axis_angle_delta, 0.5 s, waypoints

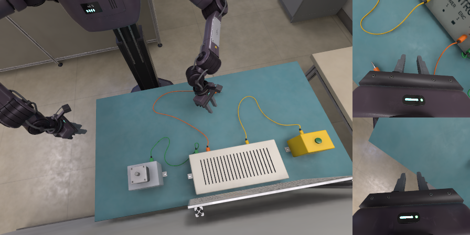R 456 -254 143, -17 20 -97, 77 64 0, 30. L 454 369 100, 34 35 -87, 72 -70 0, 31. Base. Camera 789 204 873, -38 -2 -92, 16 98 -9

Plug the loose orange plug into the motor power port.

right position: 0.0 0.0 0.0; rotation: 0.06 -0.69 0.72 0.6
left position: -11.8 3.9 -3.1; rotation: 0.01 0.00 1.00 31.4
base: 0.0 0.0 0.0
